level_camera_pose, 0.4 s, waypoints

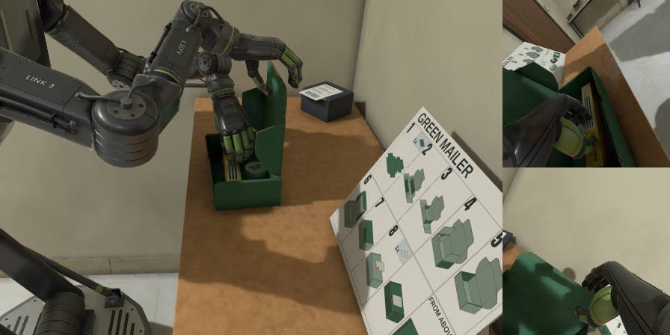R 66 361 916, 42 91 6, 90 -42 14, 37, tips 15 20 124, 21 71 126, 4 73 125, -13 74 121, -28 74 109. L -42 571 984, 8 100 2, -35 1 94, 31, tips 15 -24 124, 21 -69 125, 4 -70 125, -13 -71 122, -28 -73 110. Base. Camera 1422, 1 52 85, 100 -2 0
R516590479542591506590458514037t500500500i500500500m500500500r500500500l500500500 L489643496508600502465501594031t500500500i500500500m500500500r500500500l500500500 B500500500

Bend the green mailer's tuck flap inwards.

R517590479542591506590458514023t500506500i500490500m500492500r500493500l500491500 L489645496508600503465500594032t502500501i500498500
